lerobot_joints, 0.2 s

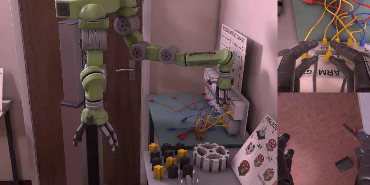R joints 63 4 82 31 109 160 42, 296 -617 265, 0 0 -100, 100 7 0, 126, tips 18 -74 147, 18 74 147, -18 74 147, -18 -74 147. L joints -5 32 47 22 43 -124 -16, 653 150 182, 2 1 -100, -44 90 0, 21, tips 18 19 147, 18 -18 147, -18 -19 147, -18 19 146. Torso joints 807. Base. Camera 847 -1629 918, -33 87 -37, 93 36 1
{"right_j1.pos": 63.0, "right_j2.pos": 4.3, "right_j3.pos": 82.1, "right_j4.pos": 30.6, "right_j5.pos": 109.2, "right_j6.pos": 160.4, "right_j7.pos": 42.1, "right_grip.pos": 100, "right_thumb_x.pos": 18.4, "right_thumb_y.pos": -73.8, "right_thumb_z.pos": 146.7, "right_index_x.pos": 18.4, "right_index_y.pos": 73.7, "right_index_z.pos": 146.7, "right_middle_x.pos": -18.4, "right_middle_y.pos": 73.7, "right_middle_z.pos": 146.7, "right_ring_x.pos": -18.4, "right_ring_y.pos": -73.7, "right_ring_z.pos": 146.7, "left_j1.pos": -4.9, "left_j2.pos": 31.8, "left_j3.pos": 47.2, "left_j4.pos": 21.8, "left_j5.pos": 42.5, "left_j6.pos": -123.5, "left_j7.pos": -16.3, "left_grip.pos": 17, "left_thumb_x.pos": 18.5, "left_thumb_y.pos": 18.6, "left_thumb_z.pos": 146.8, "left_index_x.pos": 18.4, "left_index_y.pos": -18.5, "left_index_z.pos": 146.5, "left_middle_x.pos": -18.4, "left_middle_y.pos": -18.8, "left_middle_z.pos": 146.8, "left_ring_x.pos": -18.4, "left_ring_y.pos": 18.6, "left_ring_z.pos": 146.5, "t1.pos": 806.8, "forward.pos": 0.0, "left.pos": 0.0, "turn_left.pos": 0.0}

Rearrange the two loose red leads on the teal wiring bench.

{"right_j1.pos": 62.9, "right_j2.pos": 4.4, "right_j3.pos": 82.0, "right_j4.pos": 30.7, "right_j5.pos": 109.1, "right_j6.pos": 160.4, "right_j7.pos": 42.2, "right_grip.pos": 100, "right_thumb_x.pos": 18.4, "right_thumb_y.pos": -73.8, "right_thumb_z.pos": 146.7, "right_index_x.pos": 18.4, "right_index_y.pos": 73.6, "right_index_z.pos": 146.7, "right_middle_x.pos": -18.4, "right_middle_y.pos": 73.6, "right_middle_z.pos": 146.7, "right_ring_x.pos": -18.4, "right_ring_y.pos": -73.6, "right_ring_z.pos": 146.7, "left_j1.pos": -7.1, "left_j2.pos": 35.6, "left_j3.pos": 43.9, "left_j4.pos": 20.6, "left_j5.pos": 40.6, "left_j6.pos": -121.5, "left_j7.pos": -15.6, "left_grip.pos": 17, "left_thumb_x.pos": 18.4, "left_thumb_y.pos": 18.6, "left_thumb_z.pos": 146.8, "left_index_x.pos": 18.4, "left_index_y.pos": -18.8, "left_index_z.pos": 146.6, "left_middle_x.pos": -18.4, "left_middle_y.pos": -18.7, "left_middle_z.pos": 146.9, "left_ring_x.pos": -18.4, "left_ring_y.pos": 18.6, "left_ring_z.pos": 146.9, "t1.pos": 806.8, "forward.pos": 0.2, "left.pos": 0.1, "turn_left.pos": 0.0}
